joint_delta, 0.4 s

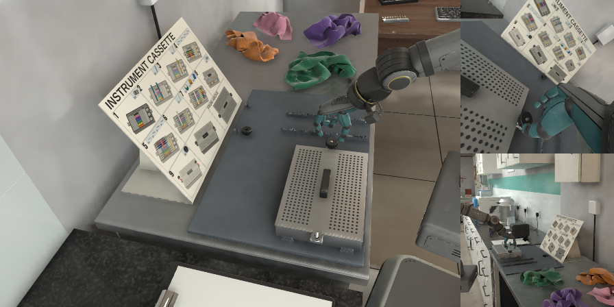R joints -5 -12 18 128 -19 30 36, 414 135 82, 0 0 -100, 100 4 0, 22, tips 13 15 104, 13 64 106, 5 36 62. Torso joints 481. Base. Camera 189 779 642, 48 -57 -67, -82 -56 -11

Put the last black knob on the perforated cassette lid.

R516630492362465513489499t500500500i500500500m500500500 B500500500
